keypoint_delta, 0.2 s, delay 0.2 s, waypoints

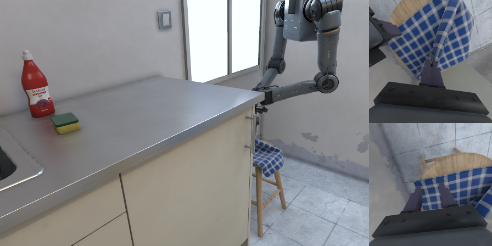R 362 707 1471, 0 100 0, 70 0 -71, 44. L 331 639 1339, 0 100 0, 10 0 -100, 3. Base. Camera 1203, -2 38 93, 100 7 0

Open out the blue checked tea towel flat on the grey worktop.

R498527499499499500499499500 L500501501501499495500499504 B500500500
